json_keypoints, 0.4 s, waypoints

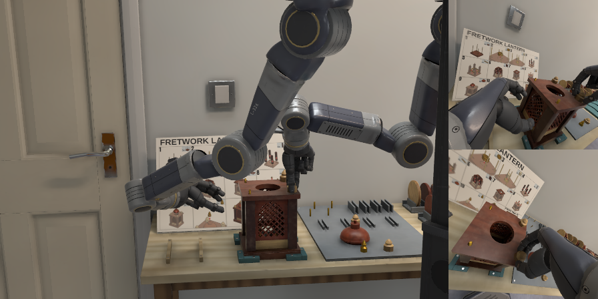R 389 10 187, 0 0 -100, 71 -70 0, 18, tips 15 30 124, 24 63 125, 6 62 125, -10 43 56, -22 41 51. L 501 165 144, -35 -80 -49, -84 51 -22, 51, tips 15 -14 125, 24 -80 126, 6 -80 126, -10 -40 66, -21 -39 59. Base. Camera -661 887 581, 82 -53 -21, -54 -84 -3
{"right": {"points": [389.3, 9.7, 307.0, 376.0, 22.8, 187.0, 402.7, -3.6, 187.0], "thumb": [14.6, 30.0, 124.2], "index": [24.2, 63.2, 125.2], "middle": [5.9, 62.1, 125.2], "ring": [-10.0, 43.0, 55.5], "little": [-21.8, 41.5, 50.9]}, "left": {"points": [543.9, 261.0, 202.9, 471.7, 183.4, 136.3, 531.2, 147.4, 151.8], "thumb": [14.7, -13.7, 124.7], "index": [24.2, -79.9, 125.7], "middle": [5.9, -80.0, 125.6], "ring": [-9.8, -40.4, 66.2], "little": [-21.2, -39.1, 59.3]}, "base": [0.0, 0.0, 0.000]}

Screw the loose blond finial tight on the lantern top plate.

{"right": {"points": [389.7, 10.0, 306.8, 369.1, 18.3, 186.8, 410.2, 1.1, 186.8], "thumb": [13.8, 26.0, 124.5], "index": [24.4, 67.4, 125.4], "middle": [5.9, 66.5, 125.3], "ring": [-10.3, 42.5, 55.7], "little": [-21.4, 41.5, 50.9]}, "left": {"points": [544.2, 261.2, 202.8, 471.6, 183.9, 136.1, 531.7, 147.5, 151.7], "thumb": [14.6, -13.9, 124.8], "index": [24.2, -80.1, 125.7], "middle": [5.8, -79.9, 125.5], "ring": [-9.9, -40.4, 66.2], "little": [-21.0, -39.0, 59.4]}, "base": [0.2, -0.3, 0.001]}
